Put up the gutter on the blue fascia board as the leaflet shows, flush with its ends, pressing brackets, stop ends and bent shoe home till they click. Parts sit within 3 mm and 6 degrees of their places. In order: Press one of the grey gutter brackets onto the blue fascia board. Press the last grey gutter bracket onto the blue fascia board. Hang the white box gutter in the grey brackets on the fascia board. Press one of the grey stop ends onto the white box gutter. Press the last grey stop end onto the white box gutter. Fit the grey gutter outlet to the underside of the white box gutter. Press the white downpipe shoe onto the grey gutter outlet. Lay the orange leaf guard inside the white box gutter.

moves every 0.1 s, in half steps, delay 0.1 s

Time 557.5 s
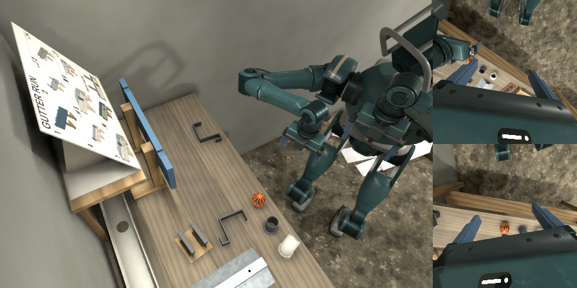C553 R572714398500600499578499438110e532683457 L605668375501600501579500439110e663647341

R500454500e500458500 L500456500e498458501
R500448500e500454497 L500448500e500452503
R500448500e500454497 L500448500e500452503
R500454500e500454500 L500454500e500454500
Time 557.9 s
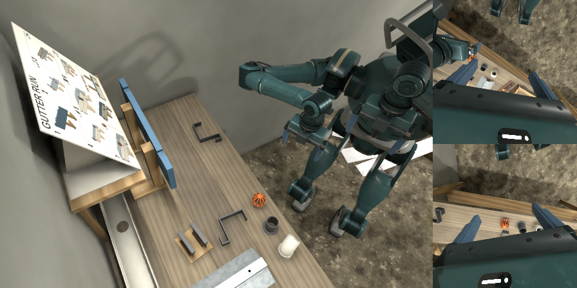C553 R572705398500600499578499438110e532675457 L605659375501600501579500439110e662639341

R500456500e500454500 L500456500e500456500
R500456500e500456500 L500456500e500456500
R500458500e500458500 L500458500e500458500
R500460500e500458500 L500460500e500458500
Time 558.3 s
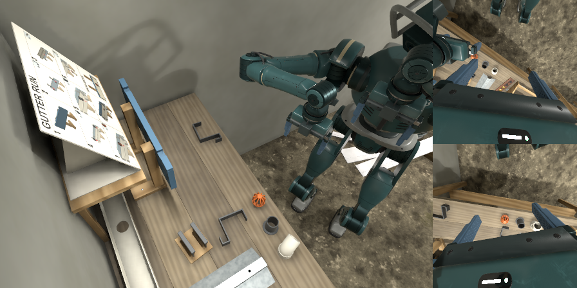C553 R572695398500600499578499438110e532665457 L605649375501600501579500439110e662629341

R500460500e500458500 L500460500e500458500
R500458500e500458500 L500458500e500458500
R500458500e500458500 L500458500e500458500
R500464500e500462500 L500462500e499460498
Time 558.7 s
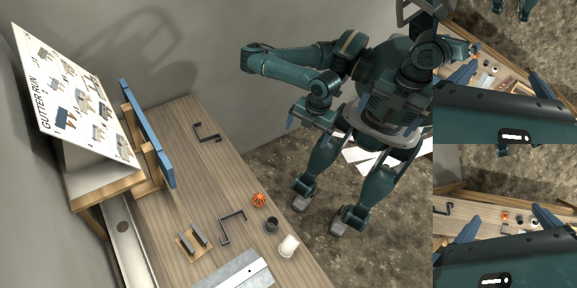C553 R572686398500600499578499438110e532656457 L605641375501600501579500439110e662620341

R500474500e500464503 L500472500e501464494
R500486500 L500486500
hold
hold
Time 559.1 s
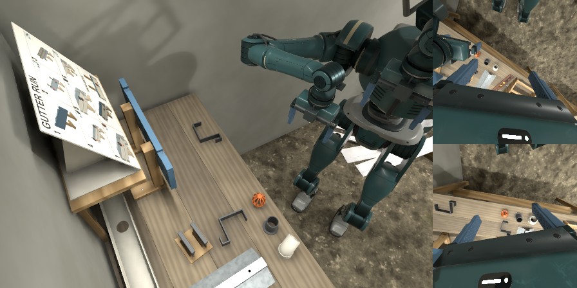C553 R572680398500600499578499438110e532649458 L605635375501600501579500439110e663613341

hold
hold
hold
B504498496
R500500500 B514494487
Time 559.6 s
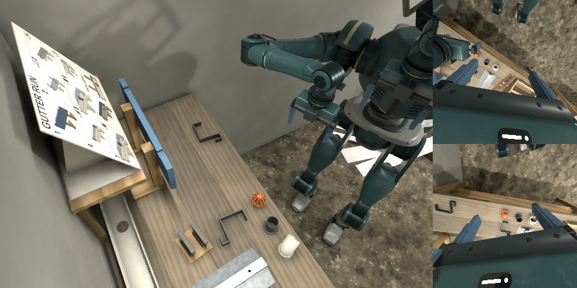C553 R572680398500600499578499438110e532649458 L605635375501600501579500439110e663614341

B526488476
B537483466
B546478458
B553474451
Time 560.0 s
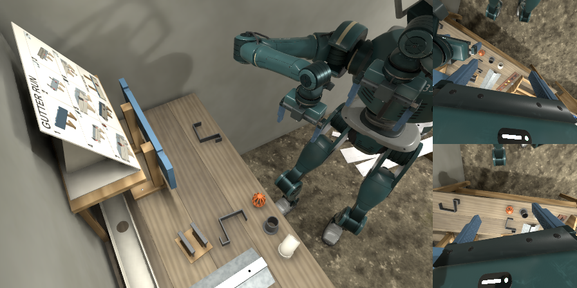C553 R560680399500600499574499433110e524649461 L592635374501600501575500434110e647614336

B556472447
B558470445
B559470445
B557472447
